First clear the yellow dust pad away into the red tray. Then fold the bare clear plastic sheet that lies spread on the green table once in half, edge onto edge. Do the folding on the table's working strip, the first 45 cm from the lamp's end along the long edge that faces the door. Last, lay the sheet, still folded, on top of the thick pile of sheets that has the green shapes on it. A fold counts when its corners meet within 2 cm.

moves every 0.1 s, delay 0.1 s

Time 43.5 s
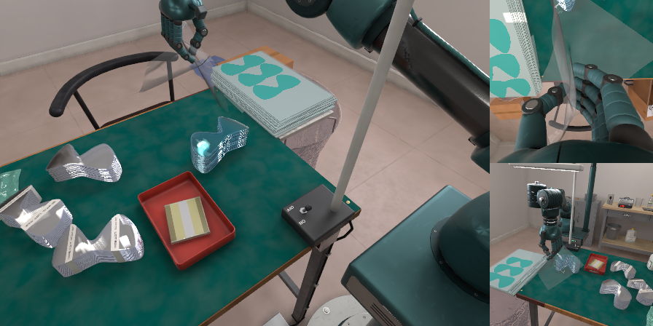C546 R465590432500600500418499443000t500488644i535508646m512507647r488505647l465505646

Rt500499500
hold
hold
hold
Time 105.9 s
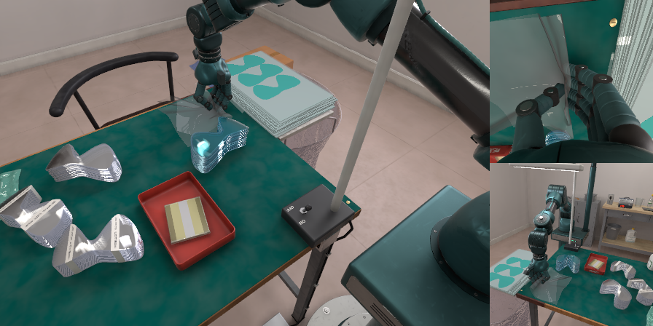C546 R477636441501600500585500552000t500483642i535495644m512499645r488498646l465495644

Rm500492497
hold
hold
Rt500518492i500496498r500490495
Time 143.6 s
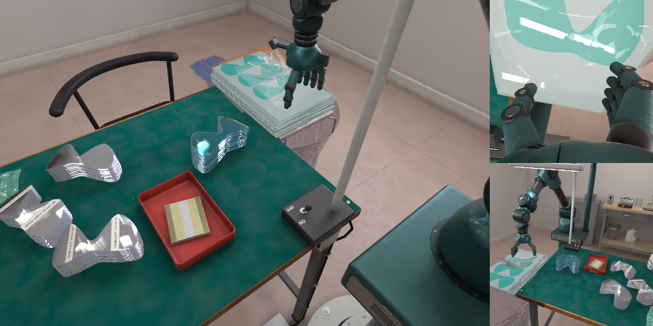C546 R539625440502600500559499581112t500434645i535564647m512563646r488564647l465564647

R501505502t500492499i500509499m500507500r500509499l500506500
R502505503t500491499i500509499m500506500r500508499l500505500
R502505502t500494499i500508499m500506499
R501505501r500499500
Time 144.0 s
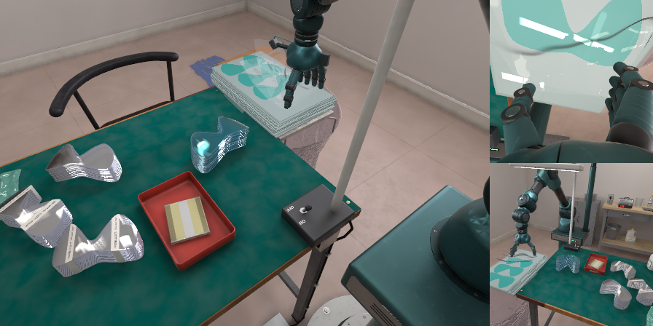C546 R540625441502600500559499581122t500430645i535570646m512568647r488573646l465570646

R500505500t500498500i500502500r500497501
R500505500t500499500m500502500r500497501
Rt500500501i500499500m500499500r500497501
Rt500501501i500498501m500498501r500497501
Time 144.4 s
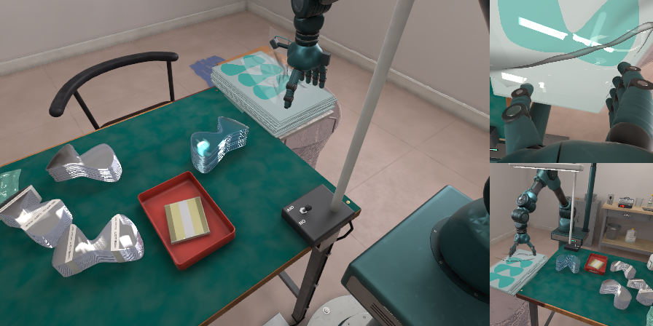C546 R540626441502600500559499581126t500428644i535575646m512573646r488573646l465571646

Ri500498501r500497501
Ri500497501r500497501
Rt500501501
Ri500496501m500499500
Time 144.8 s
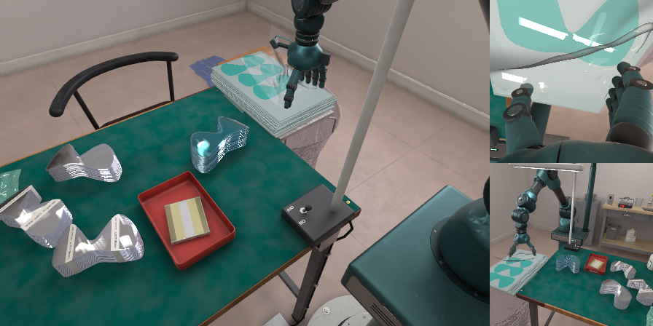C546 R540625441502600500559499581126t500428644i535574646m512572647r488571647l465571646

Ri500496501m500499500
Ri500496501m500499500
Ri500496501r500499500
Ri500496501r500501500
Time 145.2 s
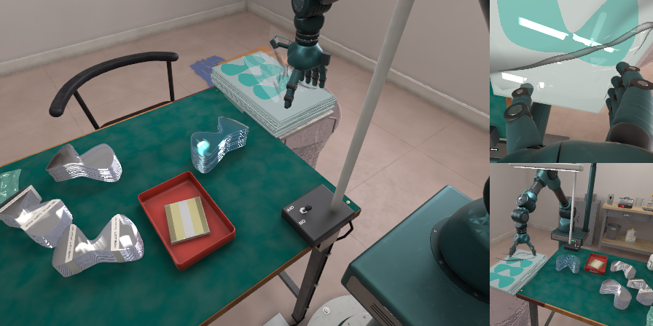C546 R541625441502600500559499581124t500428645i535572646m512570647r488570647l465571646

R499505499502500498500i500495501
R499503499503500497500
R499501498505500496500
R499500498506500495500i500499501
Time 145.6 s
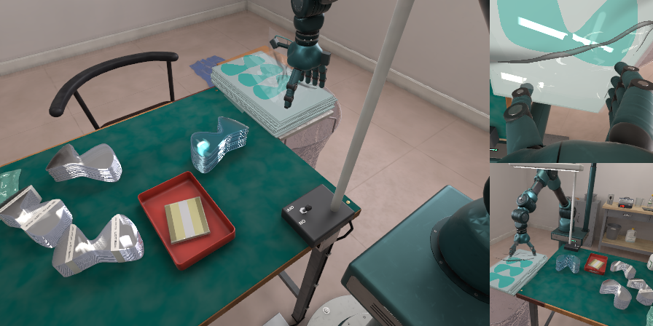C546 R540625441503600500559498581125t500428645i535569647m512570647r488571647l465571646

R498500498507500495500i500502500
R498499498507500494500
R499499498508500494500
R498498498509500494500
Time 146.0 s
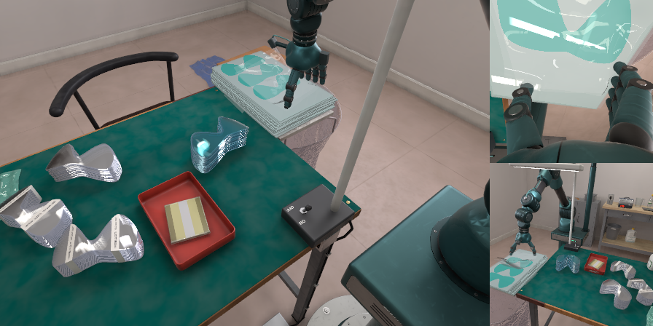C546 R540624441508599507558489581125t500428645i535569647m512570647r488571647l465571646

R499498498508500494500t500500501
R499500499506500495500t500501500
Rt500500499
hold
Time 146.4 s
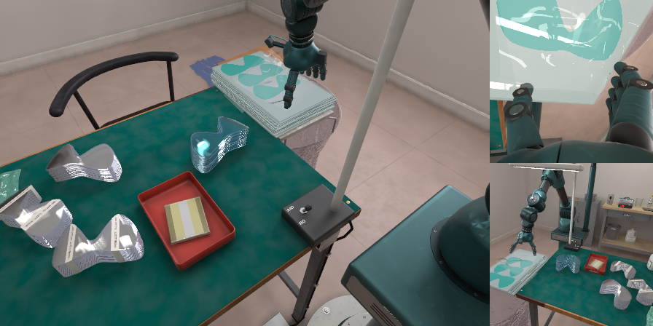C546 R540622441514598516557479579125t500427645i535570647m512570647r488571647l465571647

hold
Rt500501501
Rt500501501
hold
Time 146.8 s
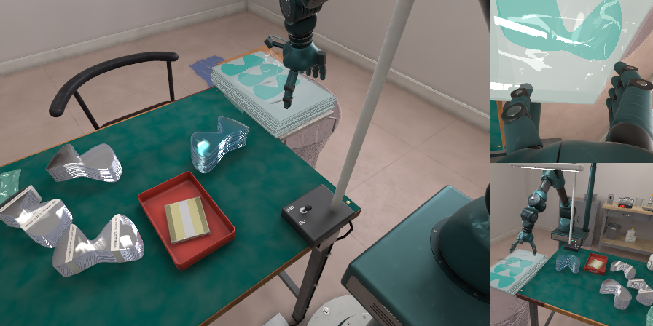C546 R540622441514598516557479579126t500427644i535570647m512570647r488571647l465571647

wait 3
R501498499
R502492498
R504486496501500499500
R507485494499500500500
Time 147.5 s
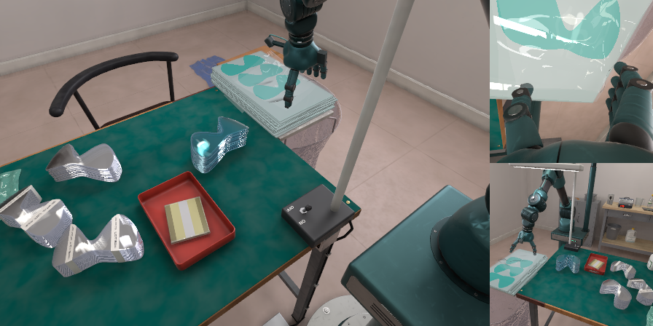C546 R540620440515598517557478579125t500428645i535570647m512570647r488571647l465571647

R506486496497500503500
R503489499495500504500
R501491501494500504500t500499500
R500493501494500504500
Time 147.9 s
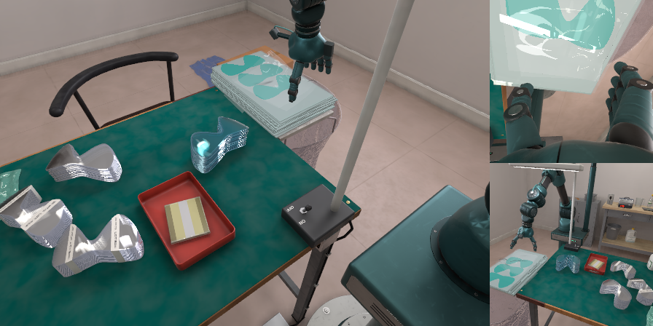C546 R542615439512598513558483580125t500428645i535570647m512570647r488571647l465571647

hold
hold
R500500500
hold
R501500500500498500500t500502500i500499500m500499500r500499500l500498500
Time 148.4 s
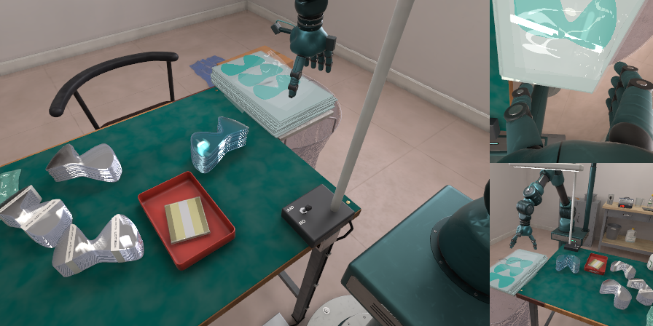C546 R542613439508599508558489581126t500427645i535570647m512570647r488571647l465571647

R500500500499487499500t500505500i500496500m500495500r500495500l500494500
R500500500498473498500t500508500i500492500m500492500r500492500l500491500
R500500500497460497500t500510500i500490500m500490500r500490500l500490500
R500500500496452497500t500510500i500490500m500490500r500490500l500490500
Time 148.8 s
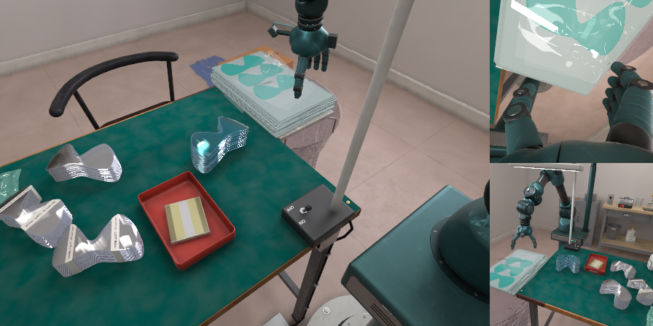C546 R542613439508599508535490593113t500433645i535563647m512563647r488564647l465563647

R500500500496448496500i500490500m500490500r500490500l500490500
R500500500496448496500t500507500i500490500m500489500r500489500l500489500
R500500500496447496500t500506499i500490500m500489500r500489500l500489500
R500500500496448496500t500507499i500490500m500489500r500489500l500489500
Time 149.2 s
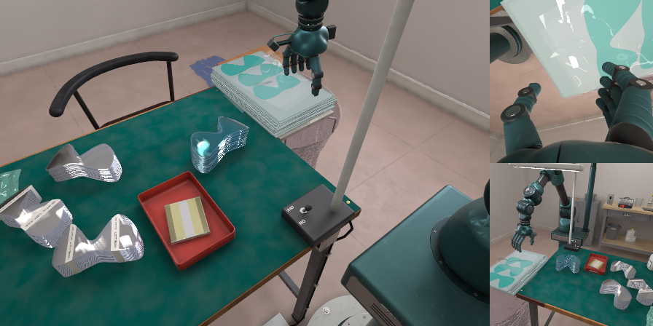C546 R542613439507599508461496592092t500441645i535551647m512551647r488551647l465550647

R500500500496449496500t500508499i500489500m500489500r500489500l500489500
R500500500496449496500t500509500i500489500m500489500r500489500l500488500
R500500500497454496500t500510500i500489500m500489500r500489500l500490500
R499500500497461497500t500511500i500495500m500495500r500495500l500495500
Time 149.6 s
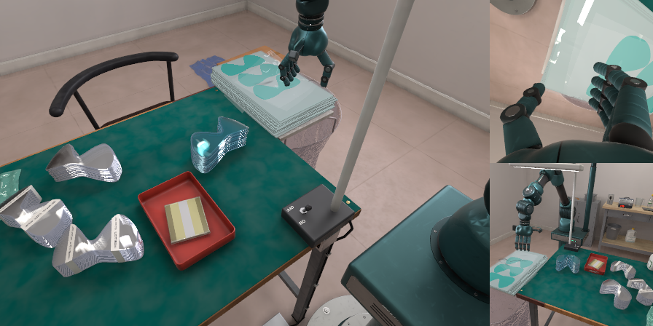C546 R542613439507599508409503541072t500448645i535538647m512538647r488538647l465537647

R496501499499469500500t500511500i500495500m500496500r500495500l500496500
R493502498501476502500t500511500l500498500
R491502498502480504500t500510500
R490502498501481504500t500506499i500496499m500496499r500496499l500497499
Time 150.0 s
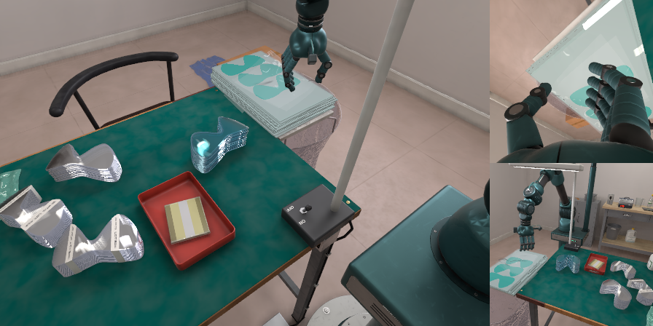C546 R540613438503599510400503499056t500459645i535533647m512533647r488533647l465533647

R491502498501481504500t500500499i500499500m500499500r500500499l500499500
R491502498502481504500t500502500
R491502498502482505500t500503500i500501500m500501500l500501500
R491502498502482505500
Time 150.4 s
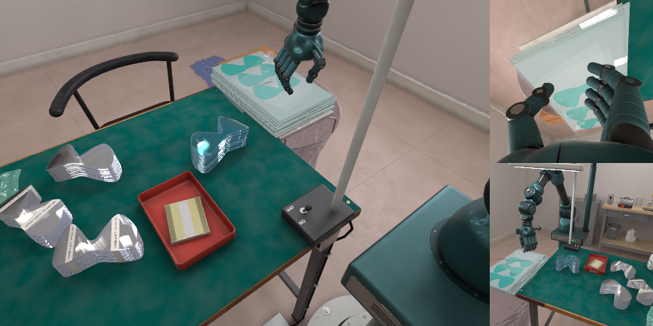C546 R536614438495599512404498472051t500463644i535531647m512531647r488532646l465531647

R491501498501482504500
R492502499501483503500
R495508499501488503500
R498513499501494502500
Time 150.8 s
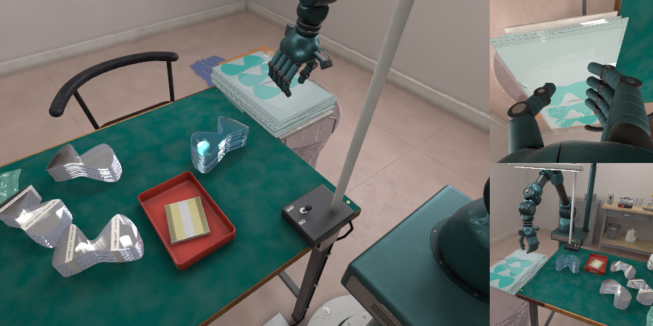C546 R532615437486598511414494449049t500465644i535532647m512532647r488532646l465532646

R499510500
hold
R500500500
hold
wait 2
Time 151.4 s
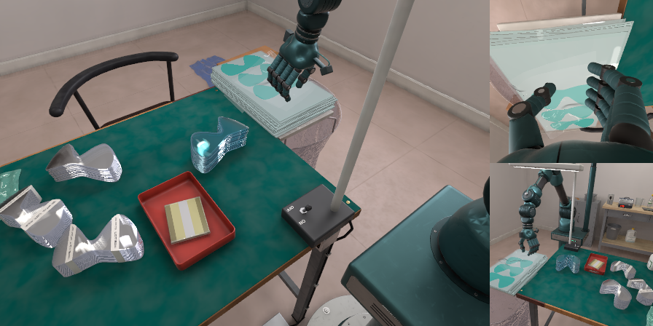C546 R532619437485598511416493446049t500465644i535532647m512532647r488532646l465532646

R499505500499498501500
R499510500498496503500
R500513501498496503500
R500512500498496502500
R499511500
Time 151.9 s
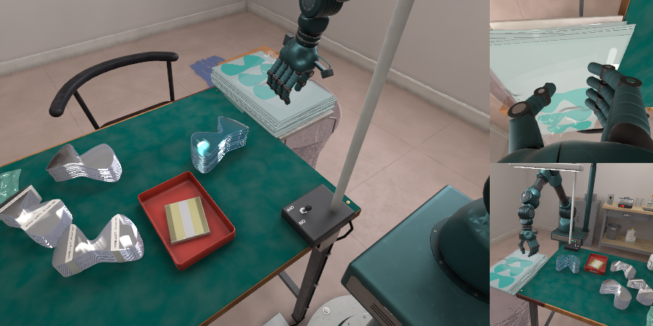C546 R532622437482598509419490443049t500465644i535532647m512532647r488532646l465532646

R500509500
R500506500
hold
hold
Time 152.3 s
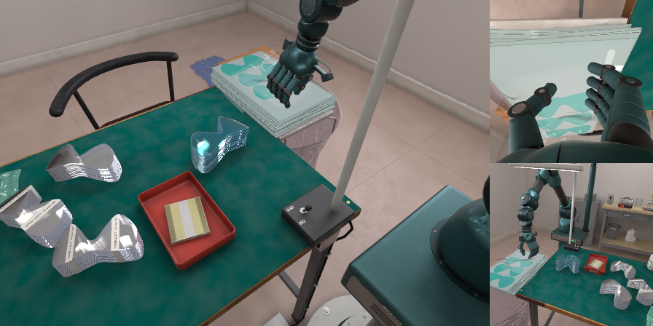C546 R532624437481598508420490441047t500467644i535532647m512532647r488532646l465532646

R501505500t500498501i500501500m500501500r500501500l500501500
R502505501500500501500t500493501i500505500m500505500r500504500l500505500
R503505501500500500500t500488501i500508500m500508500r500508500l500508500
R503505502t500482501i500512500m500510500r500510500l500510500
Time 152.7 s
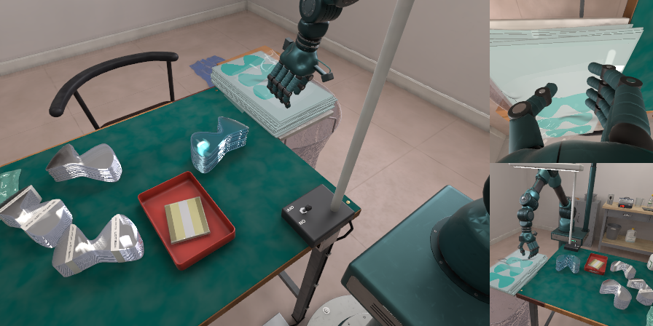C546 R532624437482598508420490441047t500468644i535533647m512533647r488533646l465533646

R503505502500500500500t500480501i500512500
R503505502t500479500i500506500
R503505501500501500500t500480500i500501500
R504505501t500483499
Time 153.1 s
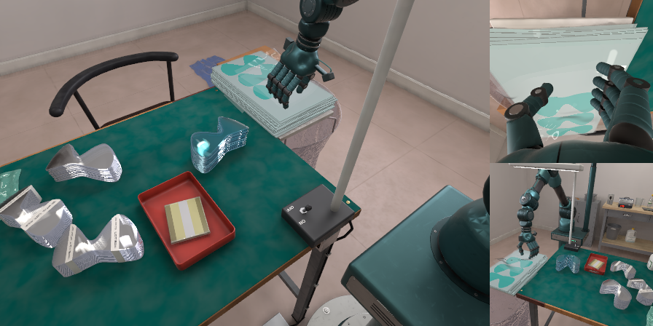C546 R533624438483598509420491441065t500459644i535545647m512542647r488542646l465542646

Rt500486499
Rt500493500m500499500r500499500l500499500
Rt500507501i500497500m500497500r500497500l500497500
Rt500516501i500495500m500495500r500495500l500495500
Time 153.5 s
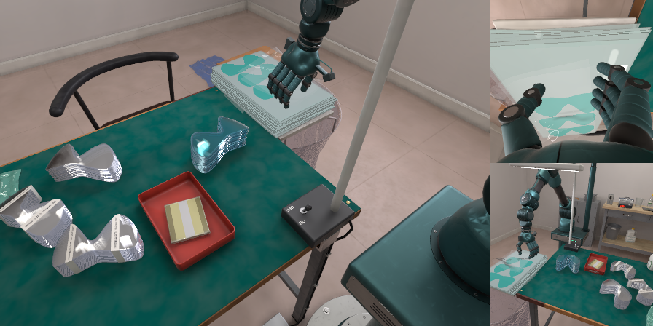C546 R533624438483598510419492442077t500448643i535545647m512542647r488543646l465543646

Rt500519500i500494500m500494500r500494500l500494500
Ri500494500
R499505499t500512500i500495500m500497500r500496500l500497500
Ri500494500m500496500r500496500l500496500
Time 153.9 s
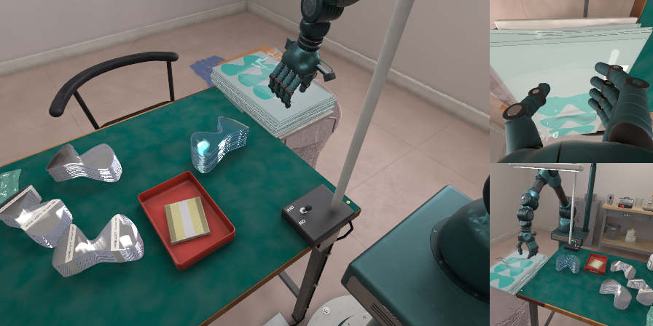C546 R534624439484598510419492442061t500458644i535542647m512537647r488537646l465537646

Rt500505500i500494500
Rt500504500
Rt500503500
Rt500502500
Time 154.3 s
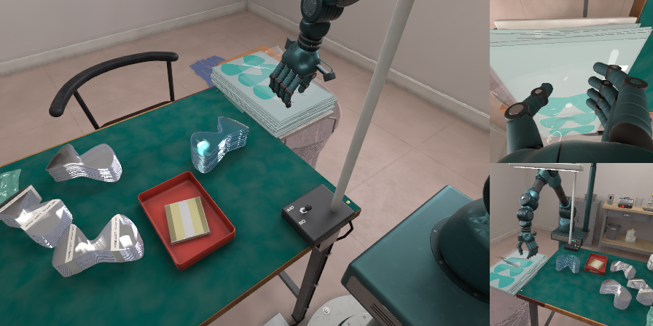C546 R534624439484598510419492442056t500460644i535539647m512534647r488534646l465534646

hold
Rt500501500
hold
hold
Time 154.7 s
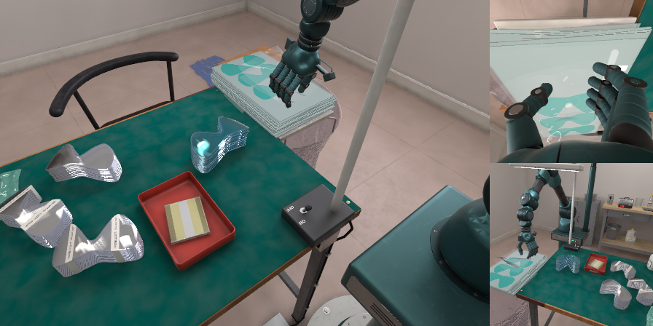C546 R534624439483598510419492442056t500460644i535539647m512534647r488534646l465534646

R501503500498499503500
R502502501496499505500i500497500
R503501502495499507500t500501500
R502501501495498507500
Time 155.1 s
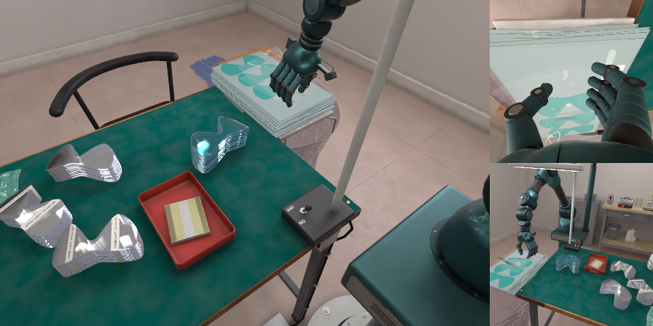C546 R534624439481598507420489441055t500460644i535537647m512534647r488534646l465534646

R501501500
R500502500t500500501i500499500
R500503500499500502500
hold
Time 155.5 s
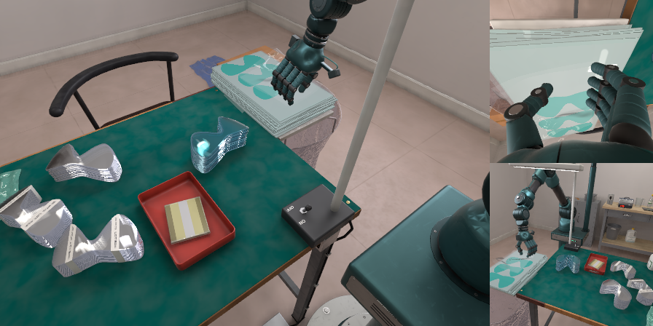C546 R535623439475597503422482441055t500461644i535536647m512534647r488534646l465534646

R499503500499500501500
hold
Rt500501500m500499500r500499500l500499500
R501503500t500506500i500497500m500497500r500497500l500497500
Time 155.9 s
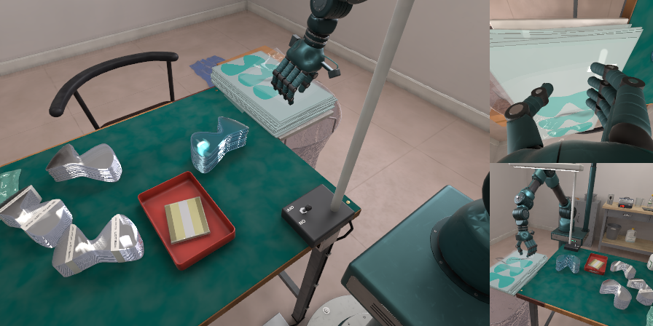C546 R535623439475597503422482441055t500461644i535535647m512534647r488534646l465534646

R502503502498500502500t500514498i500494499m500494499r500494499l500494499
R503503502498500503500t500521496i500491499m500492499r500491499l500492499
R503503502498499503500t500501500i500499500m500502500r500502500l500502500
R503501502498499503500t500495502r500504501l500504501
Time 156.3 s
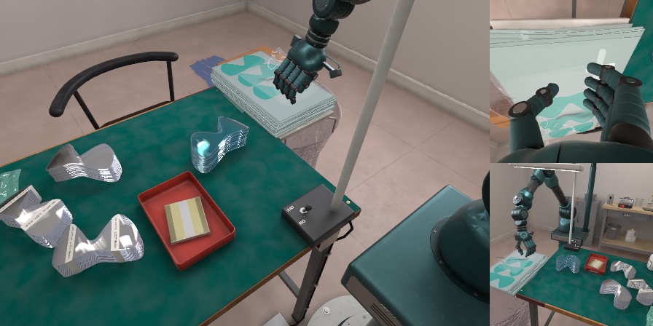C546 R535624440473596502422479441036t500473642i535529646m512527646r488527646l465527646

R503500502t500490503
R503501501499500501500t500490502m500502500
Rt500490502
Rt500489502i500501500
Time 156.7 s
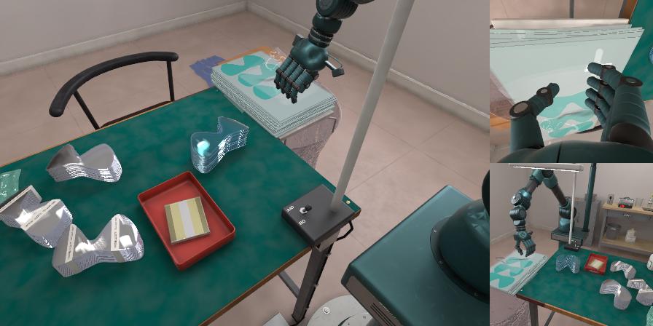C546 R536624440471596500423477441043t500471643i535532646m512532646r488532647l465532647

R500500500500500500500t500489502
Rt500488502
Rt500489502
hold
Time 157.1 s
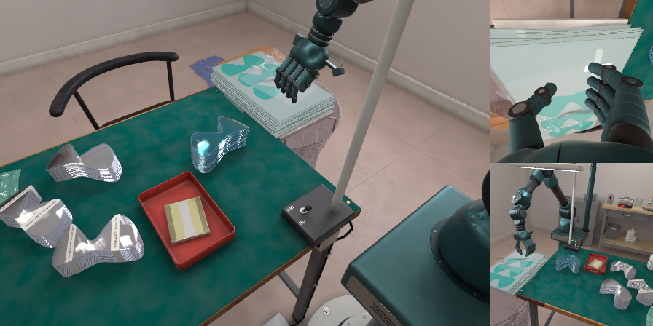C546 R536623440471596500423477440048t500466644i535532646m512532646r488532647l465532647

Rt500491501
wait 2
R500498500
R500494500500500499500
R499492500502501498500t500497500
R498492500503501496500t500504499
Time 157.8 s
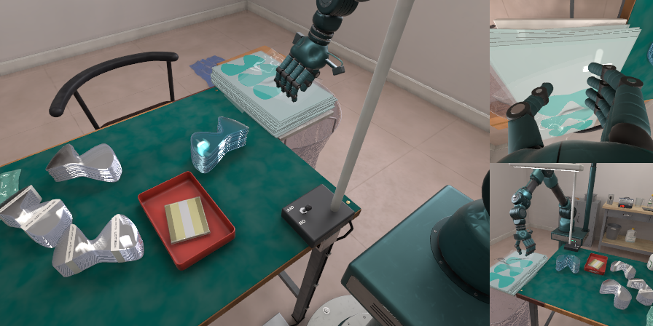C546 R536622440472596500423478440055t500460645i535532646m512532646r488532647l465532647

R498494499503501495500t500506499
R497495499504502494500t500506499
R498496499504502495500
R498496499503501496500
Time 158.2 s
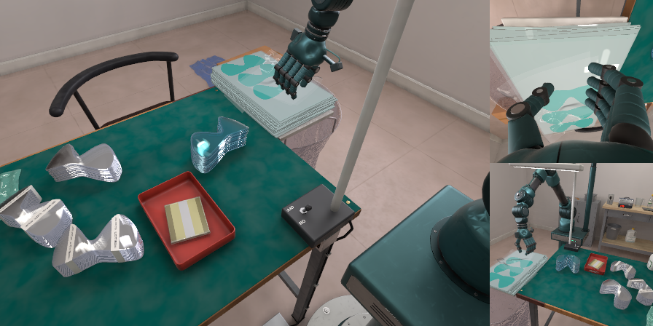C546 R536619440478597505420486441051t500463645i535532646m512532646r488532647l465532647

hold
hold
hold
hold
R498491499t500497500i500504500m500504500r500504500l500504500
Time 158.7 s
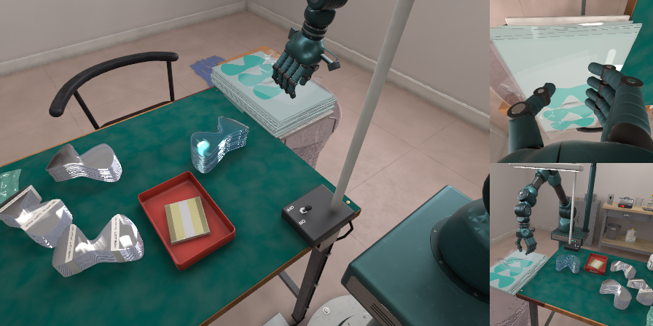C546 R535618440482598508420490442049t500465644i535532646m512532646r488532647l465532647

R496482497500500499500t500493500i500508500m500507500r500508500l500508500
R490477493499500498500t500490500i500510500m500510500r500511500l500511500
R483477490498500497500t500488500i500511500m500511500r500512500l500512500
R475480486497500494500t500487500i500512500m500512500r500512500l500512500
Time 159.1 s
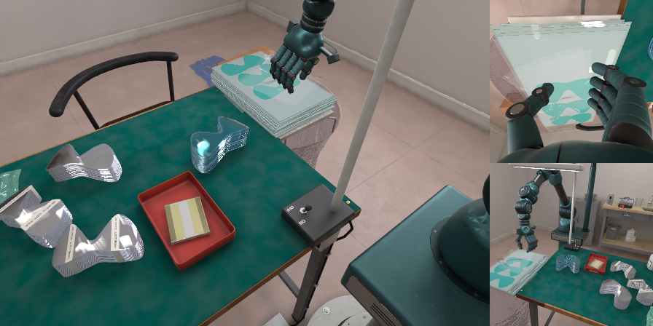C546 R533612438483598508419491442060t500460644i535539646m512538646r488539647l465539647

R470486483497501492500t500487500i500511500m500511500r500511500l500511500
R469490482496501492500t500491500r500507500l500507500
R470490483496500492500
R476492486497500494500
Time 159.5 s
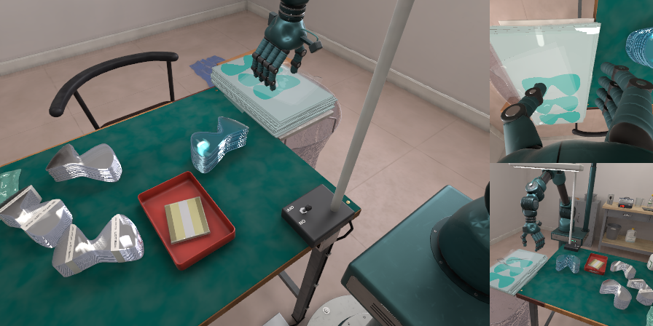C546 R522605432493600503418496443085t500448645i535551647m512551647r488552647l465552647

R483494490498500496500
R492497495
R497499498499500499500
R500501500
